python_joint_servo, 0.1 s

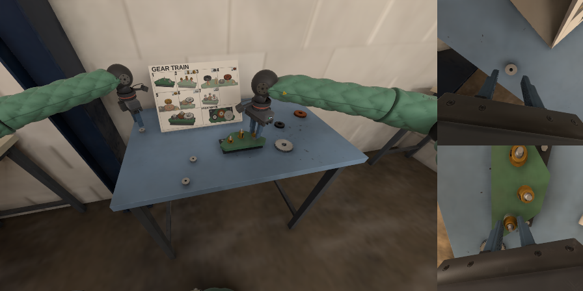R joints 88 44 -87 116 -91 92 -52, 686 -128 70, 0 0 -100, 83 55 0, 28. L joints 82 62 -79 104 87 -94 -4, 763 409 58, 0 0 -100, -71 -71 0, 44. Torso joints 586. Camera 146 6 491, 73 3 -68, 4 -100 0
right.servo_j([1.536, 0.768, -1.512, 2.021, -1.586, 1.611, -0.905])
right.gripper.move(0.028)
left.servo_j([1.426, 1.088, -1.386, 1.809, 1.510, -1.634, -0.073])
left.gripper.move(0.044)
torso.move(0.586)

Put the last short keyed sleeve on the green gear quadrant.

right.servo_j([1.537, 0.768, -1.512, 2.022, -1.586, 1.612, -0.905])
right.gripper.move(0.034)
left.servo_j([1.426, 1.089, -1.386, 1.810, 1.510, -1.634, -0.073])
